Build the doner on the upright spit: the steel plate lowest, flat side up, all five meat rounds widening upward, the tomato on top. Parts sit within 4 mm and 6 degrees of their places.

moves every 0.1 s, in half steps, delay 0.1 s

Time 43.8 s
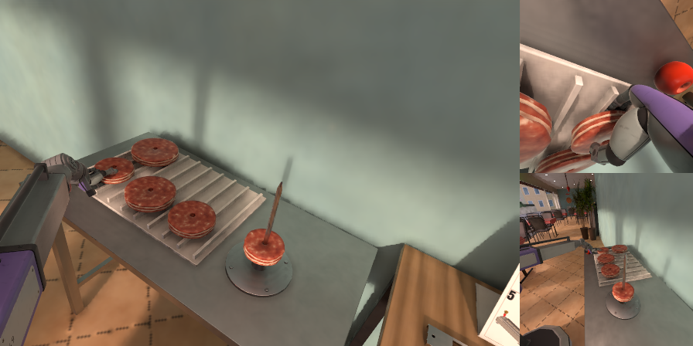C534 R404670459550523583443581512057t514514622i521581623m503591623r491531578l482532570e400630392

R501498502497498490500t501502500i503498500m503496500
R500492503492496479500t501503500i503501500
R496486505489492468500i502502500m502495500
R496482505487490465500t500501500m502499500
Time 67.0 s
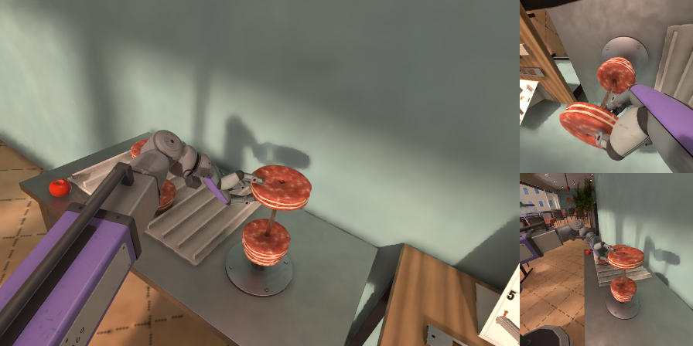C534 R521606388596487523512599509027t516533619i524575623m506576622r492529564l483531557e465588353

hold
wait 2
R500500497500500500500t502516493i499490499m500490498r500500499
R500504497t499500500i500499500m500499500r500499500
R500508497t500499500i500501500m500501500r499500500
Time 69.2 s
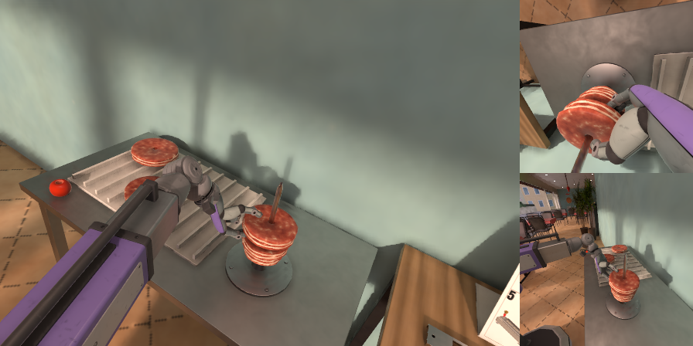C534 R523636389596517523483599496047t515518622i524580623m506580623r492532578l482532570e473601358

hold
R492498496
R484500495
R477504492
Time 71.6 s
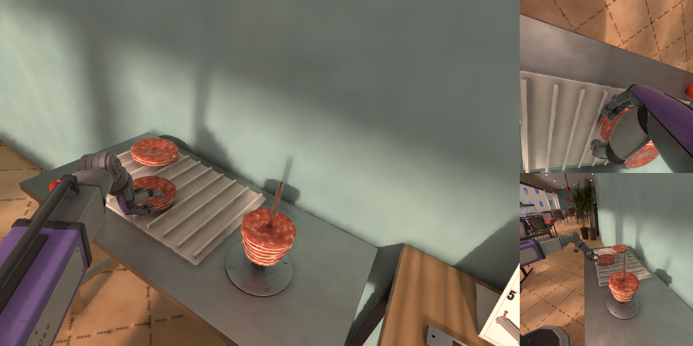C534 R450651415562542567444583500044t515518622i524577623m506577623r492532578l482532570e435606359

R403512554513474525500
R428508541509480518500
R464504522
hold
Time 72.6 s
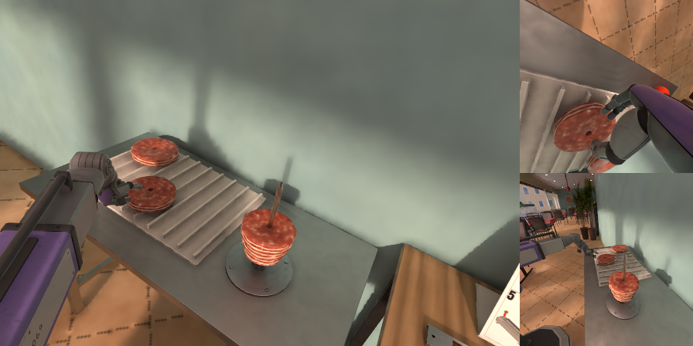C534 R435653423547544576435576497044t515518622i524577623m506577623r492532578l482532570e431608363

hold
hold
Rt499495500i498502500m498504500
Ri497503500m498513500
Rm498513500
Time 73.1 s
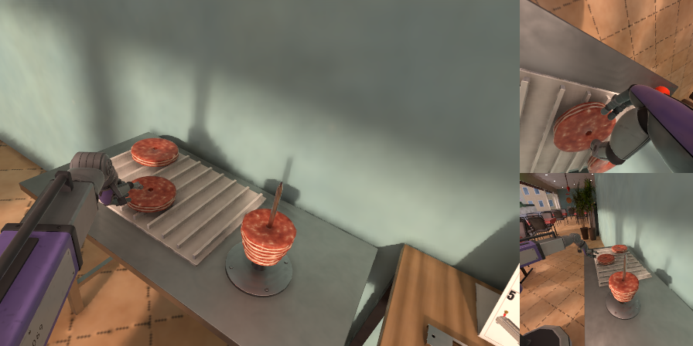C534 R435653424547544576435576497048t515516622i523578623m505580623r492532578l482532570e431608364

Rt500499500
hold
hold
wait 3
R503528500
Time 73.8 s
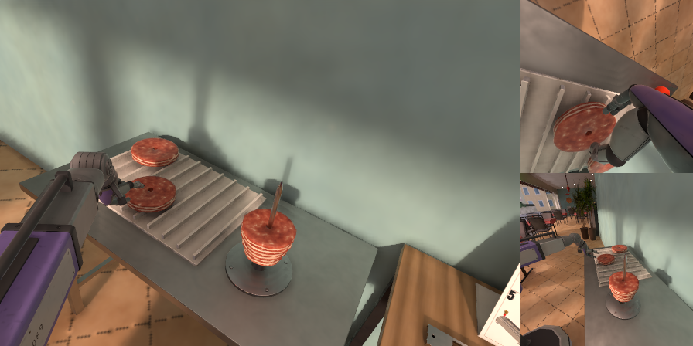C534 R435653424547544576435576497056t515514622i521580623m504591623r492532578l482532570e431608364

R502558503
R502578503
R502576506503500500500
R508558511512500493500
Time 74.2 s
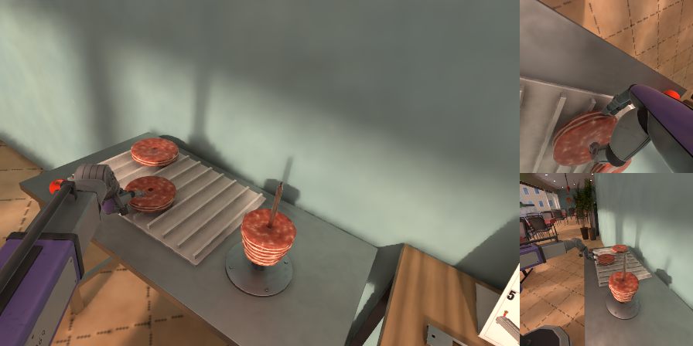C534 R435666425548544576435576497056t515514622i521580623m504591623r492532578l482532570e431618365

R516538521522500486500
R523516530527500483500
R525506537528500484500
R519500526519500488500m501502500
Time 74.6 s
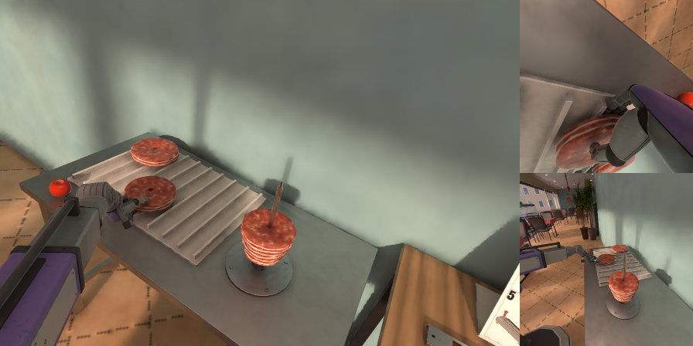C534 R439670430551527582442581509056t515514622i521579623m503590623r492532578l482532570e431628364

Ri501502500m501504500
R504500502i500501500m503506499
Rm503506499
Ri500499500m504506499
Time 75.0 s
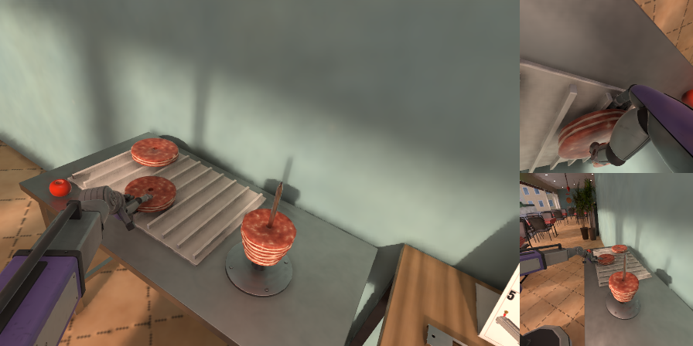C534 R440670432551523583443581512057t515514622i521581623m504591623r492532578l482532570e431629364

R501498502498498491500t500502500i503497500m503497500
R500492503493496480500t500503500i503501500m502495500
R496486505489492471500t500502500
R494482505487492465500m502495500
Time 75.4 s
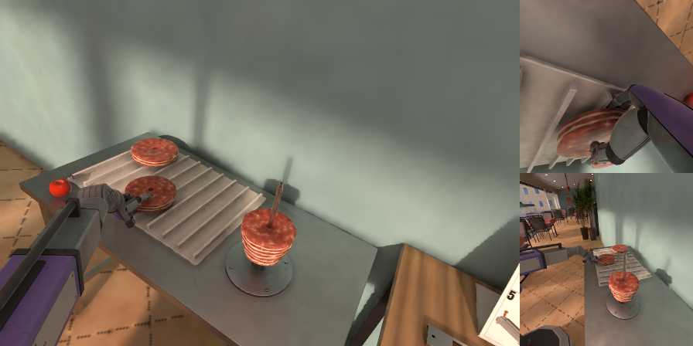C534 R439669433551522583450586508054t515516622i524582623m505588623r492532578l482532570e429628366

R491482504487490465500m501500500
R491482504487492465500
R491484504486492468500t500501500
R491484504486492468500
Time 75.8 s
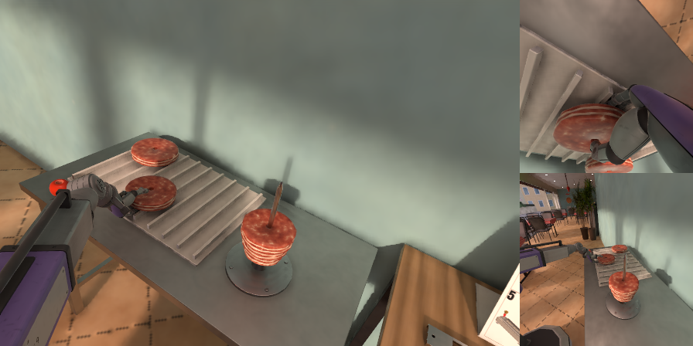C534 R437666434550518584470595497055t515516622i525584623m506588623r492532578l482532570e422626369

R491486504486492468500
R489488506486492468500
R491490504488494474500
R497494502494496485500
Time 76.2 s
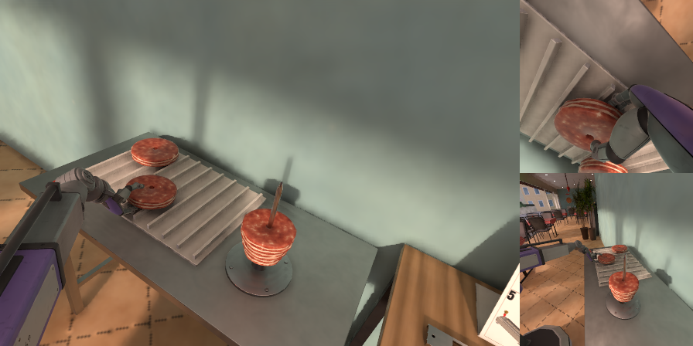C534 R435664435549516586490599488054t515517622i524585623m506588623r492532578l482532570e416625373

Rt500500499i499495500m500498499
Rt501512497i499489500m500491499r500499497l501500498
Rt502526492i498482499m500484497r500499496l501499496
Rt504533488i498477498m500481496r500499496
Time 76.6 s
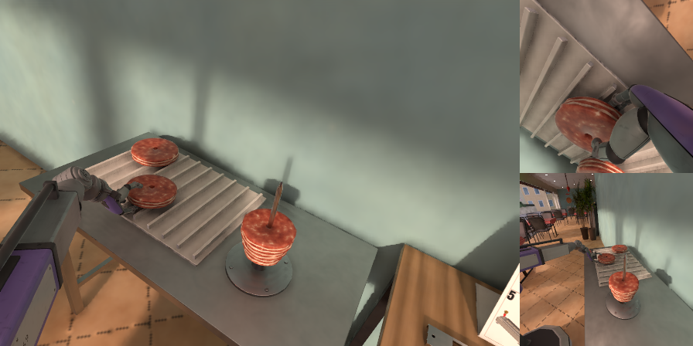C534 R435664435549515586493599487035t516529619i524579623m506580622r492531576l482532568e416625373

Rt503523491r500499496l501499496
Rt502520491i498479496m499485496r500499496l502500496
Rt503523490i498475495m499481495r500499496l502500496
Rt503524489i498474495r500499496l501500496
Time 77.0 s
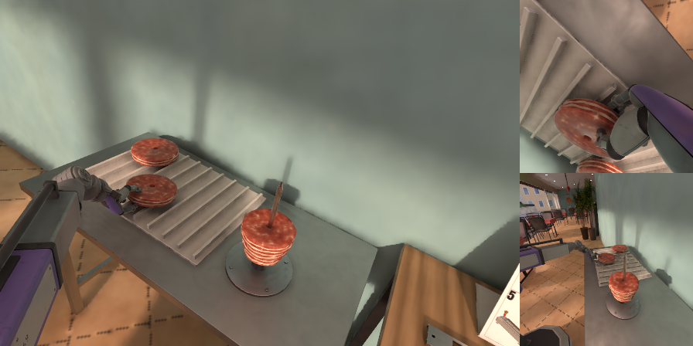C534 R435664435549515586492599487026t516535618i523576623m506576622r492530572l484531563e416625373

Rt503525488r500499496l500499496
Rt503526487i498477495r500499496l500500497
Rt503527486r500499496l500500498
R502496499505500496500r500500496l500501498
R502494499517500490500
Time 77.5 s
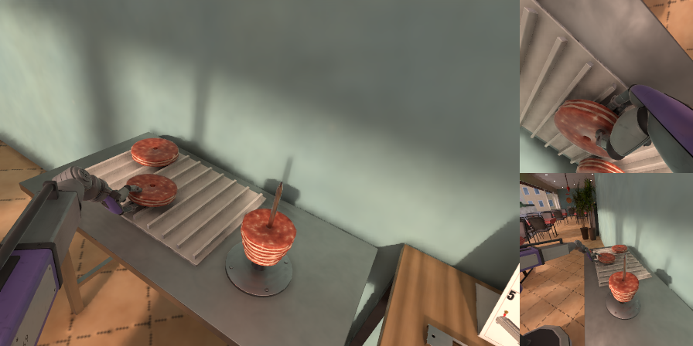C534 R435664435549515586493599487026t516534619i524575623m506575622r492528567l483531558e416626373

R503492498530500483500r500500497
R502488496537500480500
R500474497534502479500t504529484m500484495r500500497
R499444498528506484500
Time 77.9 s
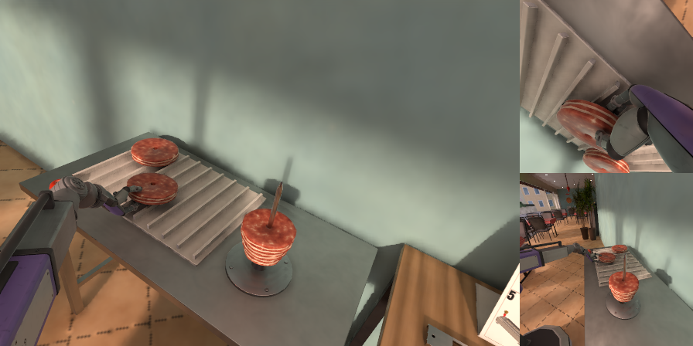C534 R436663435550495587502600504026t516533620i524574623m506575622r492528565l483531557e413633368

R497414500517508490500
R498392501511510494500
R500400500506510495500
R502436499505508496500
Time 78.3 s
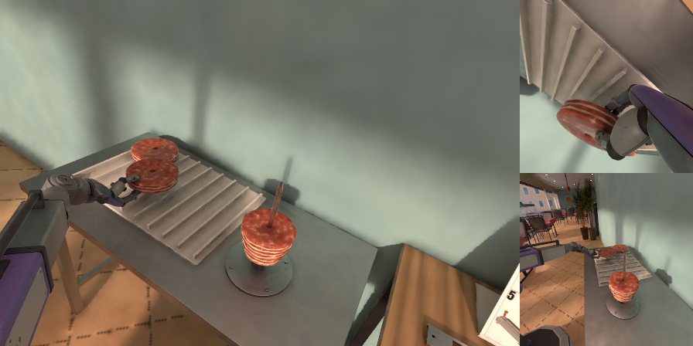C534 R435647435554484583508599513027t516533620i524574623m507575622r492529564l483531556e410622368

hold
hold
R500496500
R502494499
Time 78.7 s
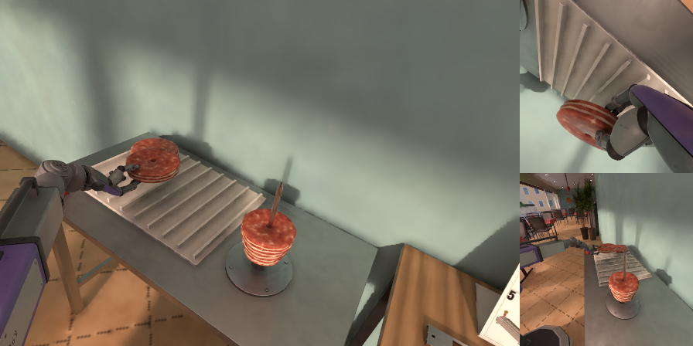C534 R436642435556483581509599514027t516533620i524574623m507575622r492529564l483531556e409620368

R525478484502506499500
R557460465503512500500
R581442452503518500500t505530483
R589436449504520499500
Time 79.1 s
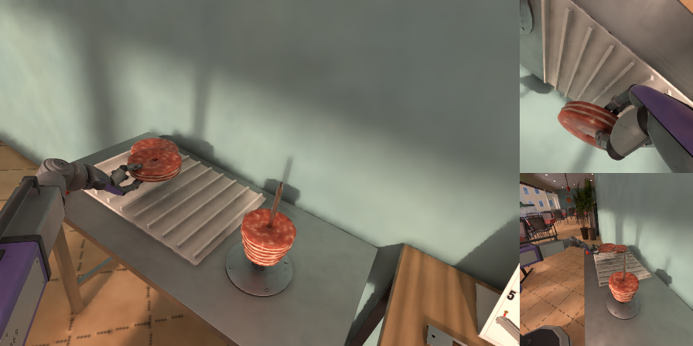C534 R442638432559484579509599513027t515533620i524574623m507575622r492529564l483531556e415615365

R586430448503520498500
R585430447503522498500
R584426445502522499500
R582426446502522499500
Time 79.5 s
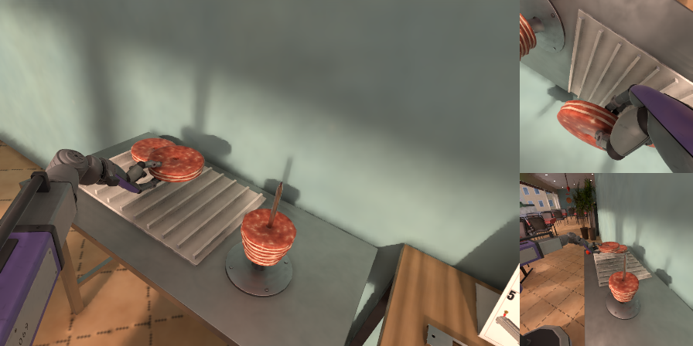C534 R458626422569484571511599512027t516533620i524574623m507575622r492529564l483531556e424605360

R582424449503522498500
R582424449503524498500
R582426449504524499500
R582428449504524499500
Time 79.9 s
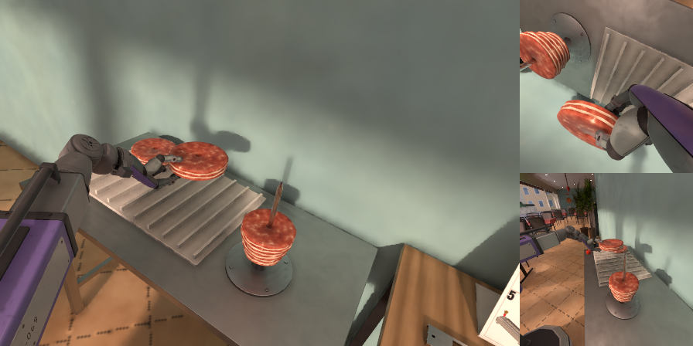C534 R474613412578485560512599510027t516533620i524574623m507575622r492529564l483531556e433594357

R586430448503524498500t506530482m499484496
R586432448502526496500
R589436449503526498500
R592442446503528498500
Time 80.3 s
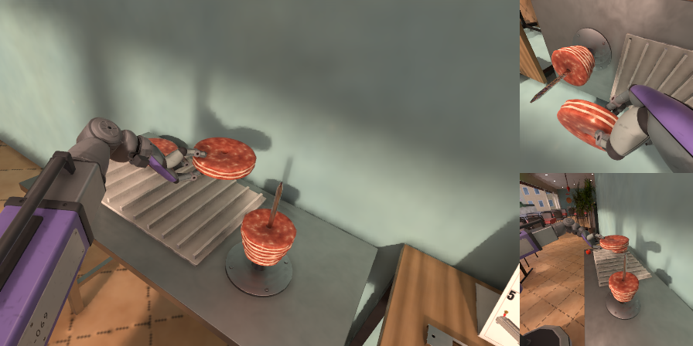C534 R490601403587485548513599509027t517533620i524575623m506575622r492529564l483531556e444584354

R596454448502528499500
R600466450502528499500
R599482456502526499500
R595494460502524496500
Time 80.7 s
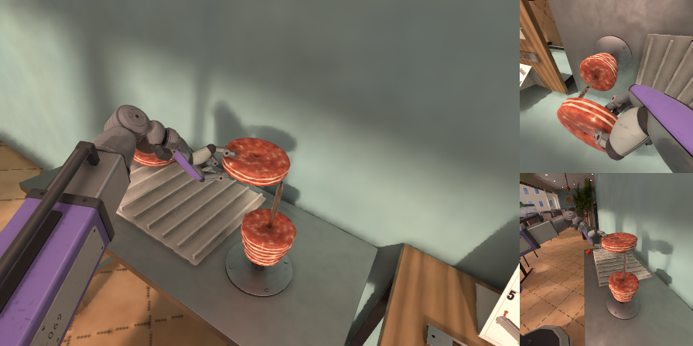C534 R508594393594486532513599507027t518533620i524575623m506575622r492529564l483531556e457579354

R566500471502518496500
hold
R506498495
hold
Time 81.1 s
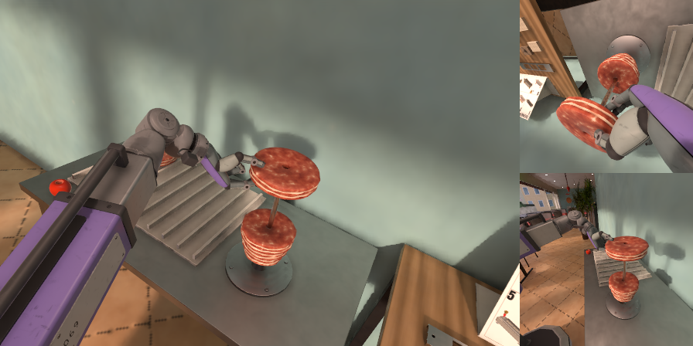C534 R519594388596485523514599506027t518533620i524575623m506575622r492529564l483531556e463580355

Rt502530483
hold
hold
R499494496
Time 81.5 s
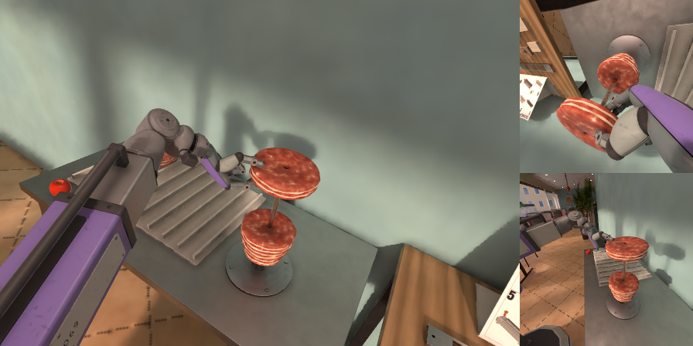C534 R519594389596485523514599506027t517533620i524575623m506575622r492529564l483531556e463580355

hold
hold
R499496496502500496500
hold
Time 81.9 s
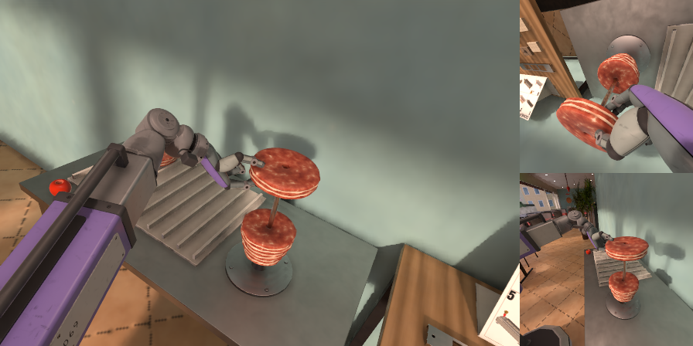C534 R519594388596485523514599506027t517533620i524575623m506575622r492529564l483531556e463580354

hold
R502504499496500495500
R504514502491500494500
R504522502
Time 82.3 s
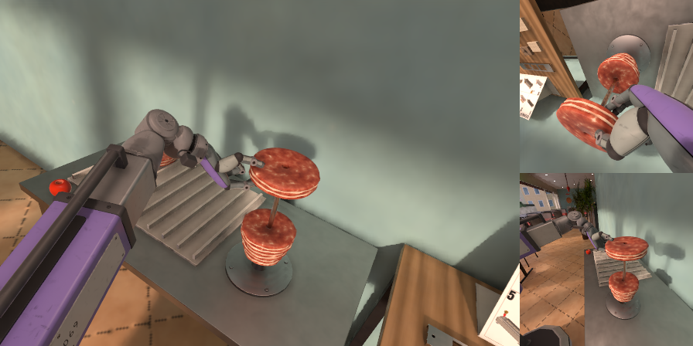C534 R519595388596484523515599505027t517533620i524575623m506575622r492529564l483531556e463581355

R502522499496500495500
R500524497
R500526497
R500530497
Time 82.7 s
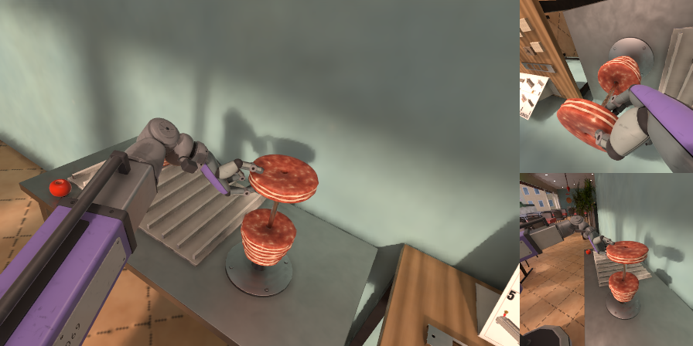C534 R520600389596484523516599502027t517533620i524575623m506575622r492529564l483531556e463586356

R500528497
R499516496t504530482
hold
hold
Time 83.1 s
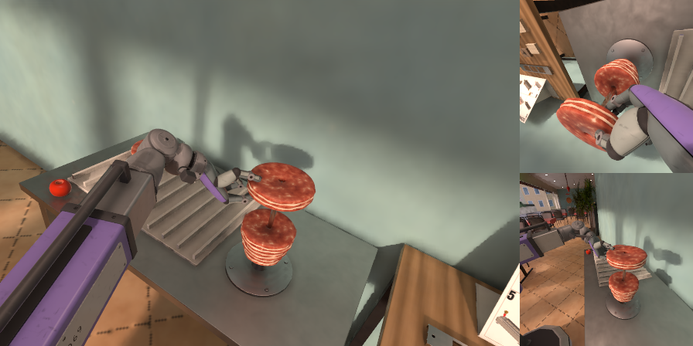C534 R519605389596484523516599502027t517533620i524575623m506575622r492529564l483531556e462590355

hold
R500500497500500500500t502523488i498482497m500488497r500500499
R500504497t501509496i499494499m500496499
R500506497t500499500i500501500m500501500r499500500
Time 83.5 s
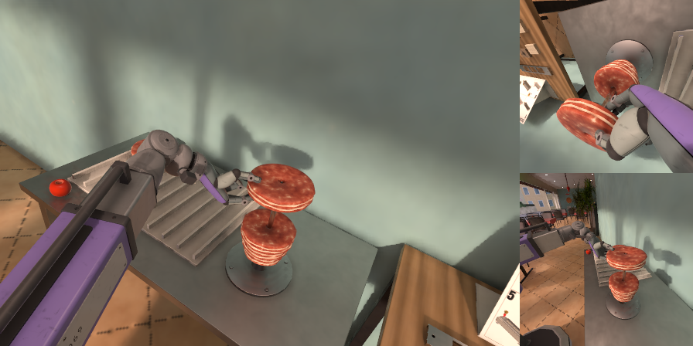C534 R519606389596485523515599501028t516533620i524576623m507576622r492529564l483531556e463590355

R500508497r499500500
R502514496r500500499
R503522498501500502500t500500499i500499500m500499500r500500499
R504528499498500511500t500498500i500501500m500502500
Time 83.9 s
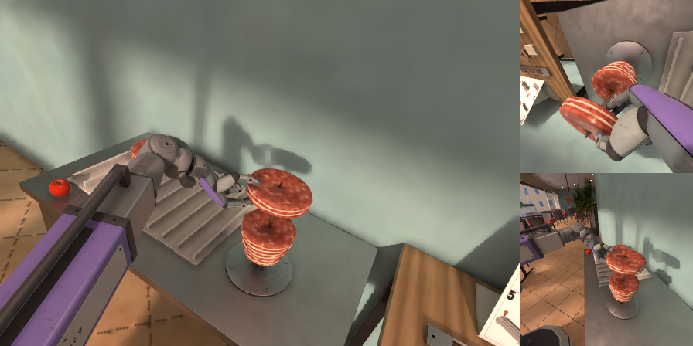C534 R519609389596484523516599502032t516531620i524578623m507578623r492528564l483531556e463592355

R507536500495500524500t500491501i500504500m500505500r500500503l500499504
R509540498494500532500t499488502m500506500r500499505l499500505
R510542497493500535500r499501508l500500506
R510544497495500534500i499498500l500500506
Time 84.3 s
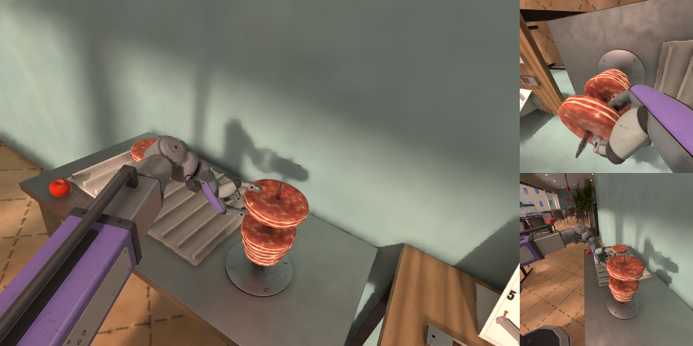C534 R520617389597502524499600498049t516521621i524585623m507585623r492528570l482531561e467591356

R508546497495500531500i499496500m499500500r500501504l500501507
R505548496497500522500t500499500i499495499m500498500r500501503l500501506
R503544498m500497500r500501503l500502505
R500530497499500506500i500496500m500496500l500501502
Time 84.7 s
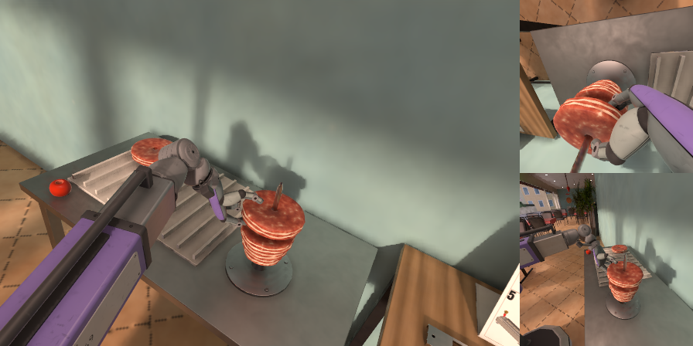C534 R522627389596516523484599496050t515518621i523582622m506584623r492530576l482532568e472594357

Ri500496500m500497500r500501502l500501502
Rm500499500
Ri500497500
Rm500501500l500500501
Ri501498501
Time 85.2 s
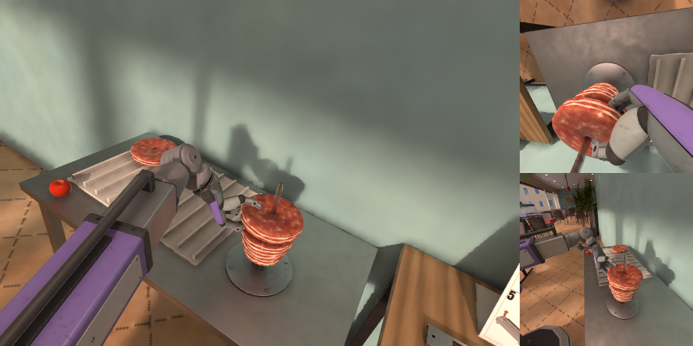C534 R521629389596518523483598496046t515519622i523580622m506579623r492531578l482532570e472595357

R491500494
R481500492m500502500
R474504492
R475506493
R479512496
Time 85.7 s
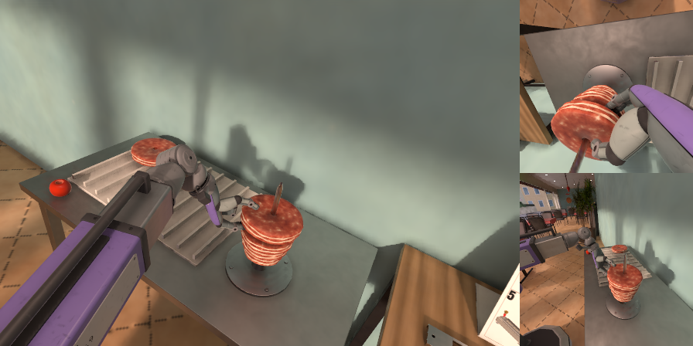C534 R518629388596517523483598496047t515519622i524581623m506581623r492531578l482532570e469596356

R484514495i499498500m500499500
R481518494
R474518492
R454510489i500505500m501504501
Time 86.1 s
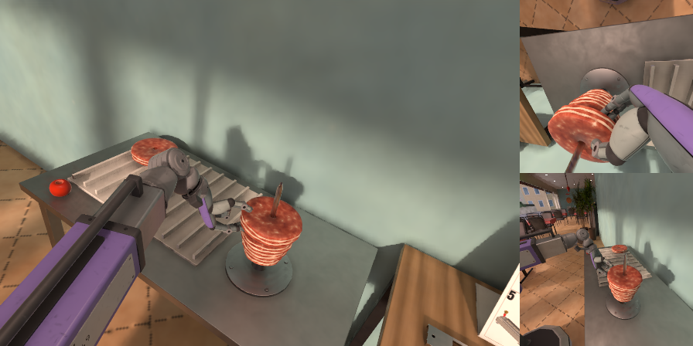C534 R515632387596517523483599496044t515519621i523577623m506578622r492531578l482532570e466598355

R436496488
R424500519505492506500m500499500
R423512557508484514500i500499500m500498500
R424522589511480522500m500497500
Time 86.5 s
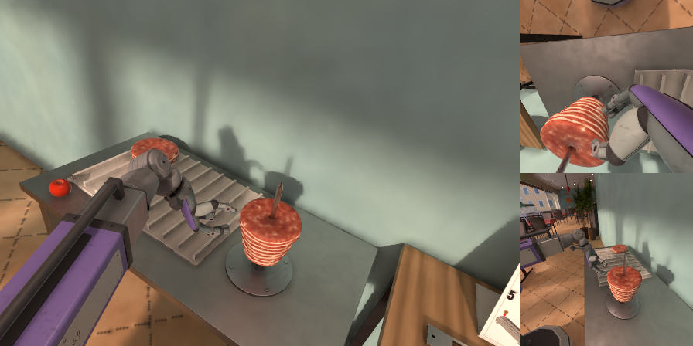C534 R503633388595519526482598497046t515519622i523580623m507580623r492531578l482532570e456598356

R426526598511478522500i500498500m500498500
R424524599512476523500i500498500
R424524596512476523500
R426524595512476523500
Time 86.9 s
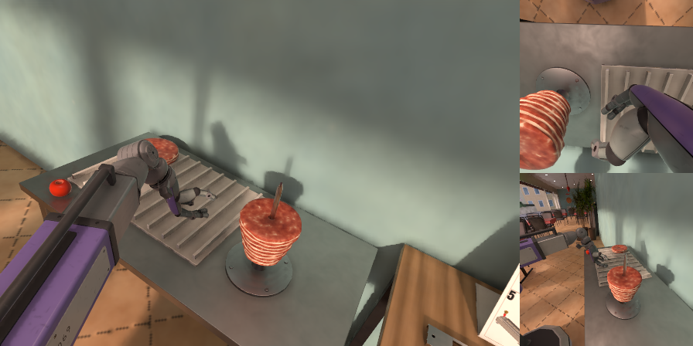C534 R488639407587529540468595500044t515518622i523578623m507578623r492531578l482532570e450599366

R427526597512476523500
R426526595512476523500
R423524594512474523500
R422526593514474522500
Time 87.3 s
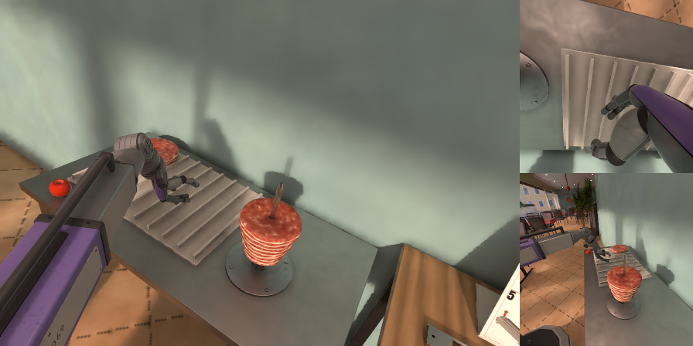C534 R473644425576537554455589501044t515518622i523577623m507578623r492531578l482532570e446601377

R422528593514476522500
R423528594512476523500
R428528594512476523500
R431528591511476522500
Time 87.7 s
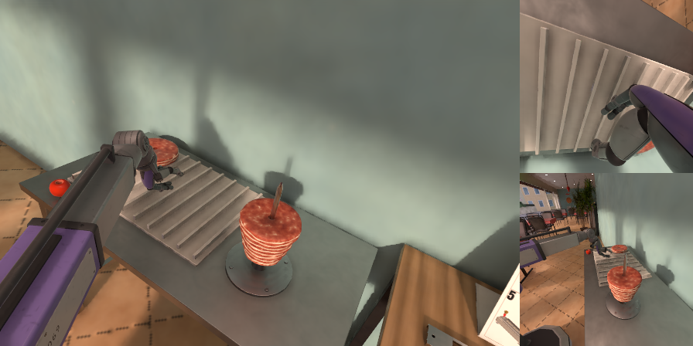C534 R458649443561542567443582500044t515518622i523577623m507578623r492531578l482532570e442605388

R435526583512478519500
R455518556508484514500
R479508526
hold
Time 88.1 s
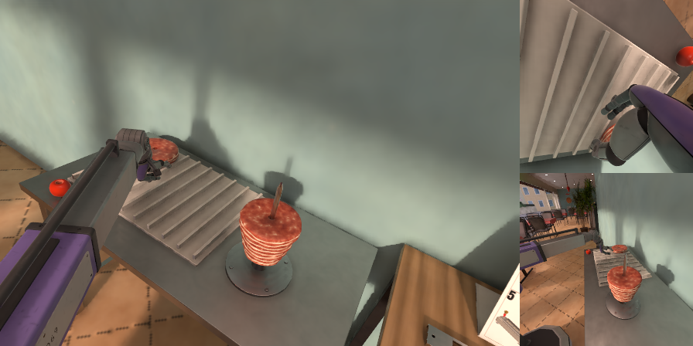C534 R447654457548544576435576497044t515518622i523577623m507578623r492531578l482532570e440609397

hold
hold
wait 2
R501498502
hold
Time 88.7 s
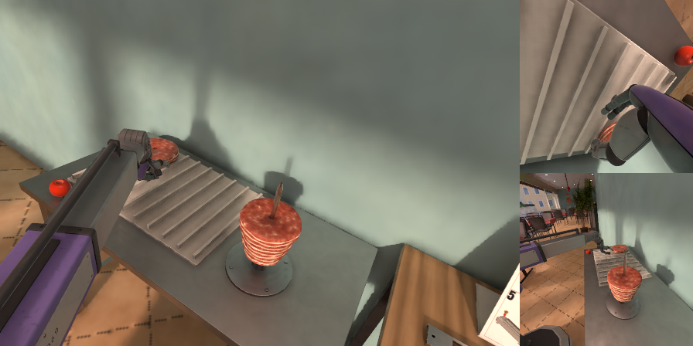C534 R447654457547544576435576497044t515518622i523577623m507578623r492531578l482532570e440609397

hold
hold
hold
B500507500
B500520500
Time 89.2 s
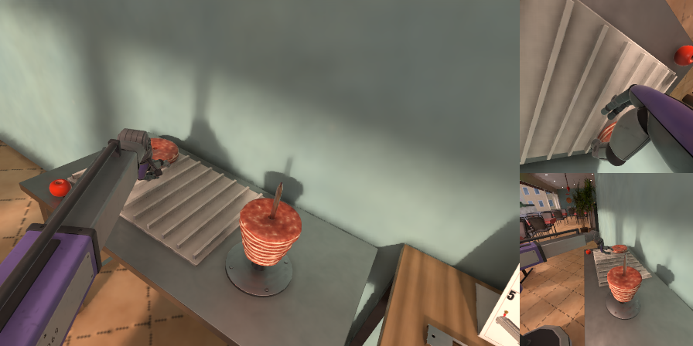C534 R447654458547544576434575497044t515518622i523577623m507578623r492531578l482532570e440609398

B499536500
B499548501
B499555501
B499557501
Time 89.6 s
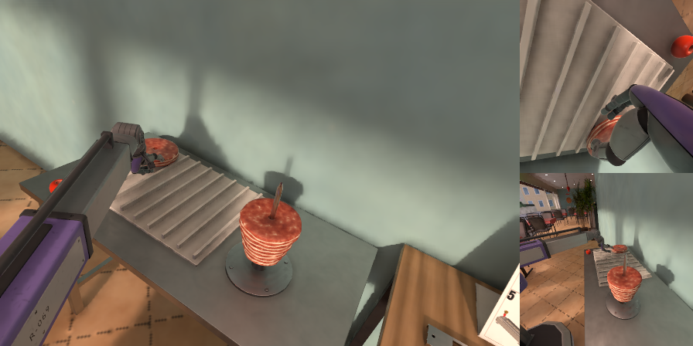C534 R436654469547544576434575497044t515518622i523577623m507578623r492531578l482532570e427609411

R502496496 B499554500
B499547500
B499534500
B499518501
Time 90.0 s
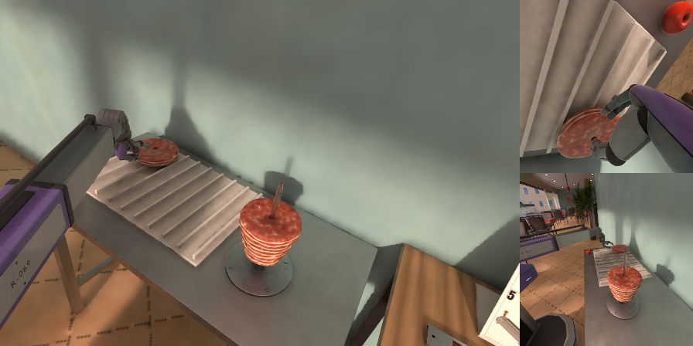C534 R421655484547544576435576497044t515518622i523577623m507578623r492531578l482532570e414609424

hold
hold
hold
hold
